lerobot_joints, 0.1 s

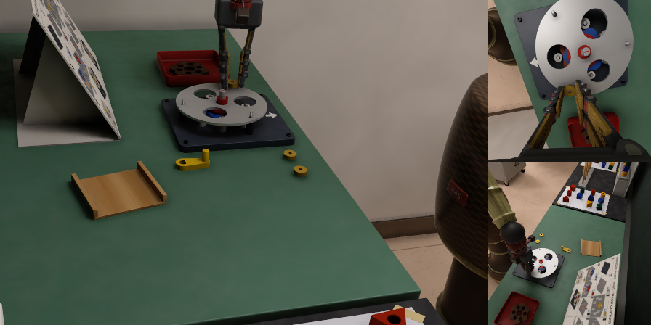R joints 35 28 31 77 0 44 66, 559 -364 76, 0 0 -100, 98 -18 0, 23. Torso joints 255. Camera 1029 952 693, -31 -80 -51, -95 31 9
{"j1.pos": 34.6, "j2.pos": 28.3, "j3.pos": 30.6, "j4.pos": 76.6, "j5.pos": 0.0, "j6.pos": 44.4, "j7.pos": 65.9, "grip.pos": 17, "t1.pos": 255.0}

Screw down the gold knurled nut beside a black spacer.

{"j1.pos": 34.6, "j2.pos": 28.4, "j3.pos": 30.6, "j4.pos": 76.6, "j5.pos": 0.0, "j6.pos": 44.5, "j7.pos": 65.9, "grip.pos": 30, "t1.pos": 255.0}
